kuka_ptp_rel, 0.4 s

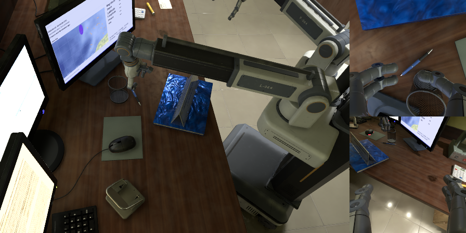R joints 19 99 69 57 -88 -2, 602 -146 235, 39 75 -54, 92 -33 20, 126, tips 0 -75 146, 12 74 147, -12 74 147. L joints 29 94 255 15 -100 -100, 651 426 107, 4 -28 -96, -28 92 -28, 32, tips 0 25 129, 12 -24 131, -12 -24 131. Torso joints 531. Camera 110 1001 919, 30 -52 -80, -79 -60 10

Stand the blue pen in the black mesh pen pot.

L: PTP_REL {A1 -1.03, A2 -1.11, A3 -22.1, A4 -6.96, A5 3.92, A6 -14.78}
L: GRIP(31.8)
